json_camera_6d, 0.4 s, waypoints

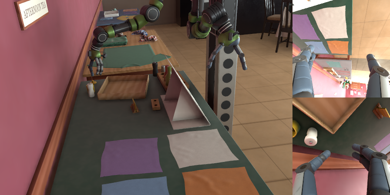R -315 -151 1703, 5 100 -3, 69 -5 -72, 54, tips 0 -36 145, 12 35 147, -12 35 146. L 345 -137 1174, -8 100 -2, 99 7 -10, 126, tips 0 75 145, 12 -74 147, -12 -74 147. Base. Camera 743, -7 -90 -42
{"right": {"position": [-0.315, -0.151, 1.703], "rotation": [0.724, -0.017, 0.689, 0.688, -0.053, -0.724], "gripper": 0.054, "thumb": [0.000, -0.036, 0.145], "index": [0.012, 0.035, 0.147], "middle": [-0.012, 0.035, 0.146]}, "left": {"position": [0.345, -0.137, 1.174], "rotation": [0.099, 0.027, 0.995, 0.992, 0.073, -0.100], "gripper": 0.126, "thumb": [0.000, 0.075, 0.145], "index": [0.012, -0.074, 0.147], "middle": [-0.012, -0.074, 0.147]}, "base": [0.000, 0.000, 0.000]}

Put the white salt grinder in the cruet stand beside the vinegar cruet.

{"right": {"position": [-0.359, -0.188, 1.724], "rotation": [0.356, -0.315, 0.880, 0.928, 0.007, -0.373], "gripper": 0.054, "thumb": [0.000, -0.036, 0.145], "index": [0.012, 0.035, 0.147], "middle": [-0.012, 0.035, 0.146]}, "left": {"position": [0.345, -0.137, 1.175], "rotation": [0.098, 0.027, 0.995, 0.992, 0.073, -0.100], "gripper": 0.126, "thumb": [0.000, 0.075, 0.145], "index": [0.012, -0.074, 0.147], "middle": [-0.012, -0.074, 0.147]}, "base": [0.000, 0.000, 0.000]}
